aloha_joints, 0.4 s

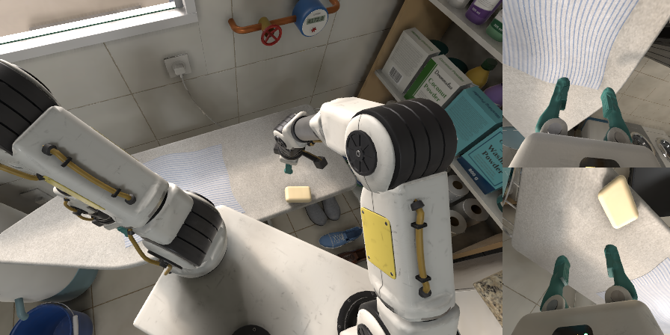R joints -39 41 4 105 -30 29 -29, 404 87 1002, 23 -5 -97, -97 -12 -22, 53. L joints 91 33 -1 139 6 9 -140, 51 434 958, 0 -1 -100, -67 -74 0, 48. Torso joints 799. Camera -1 30 1682, 43 20 -88, 42 -91 0
[1.584, 0.572, -0.025, 2.425, 0.109, 0.151, -2.443, 0.67, -0.679, 0.713, 0.073, 1.838, -0.516, 0.507, -0.514, 0.73, 0.799]

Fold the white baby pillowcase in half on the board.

[1.718, 0.672, -0.003, 2.376, 0.022, 0.089, -2.557, 0.62, -0.737, 0.786, 0.212, 1.849, -0.537, 0.503, -0.639, 0.69, 0.799]
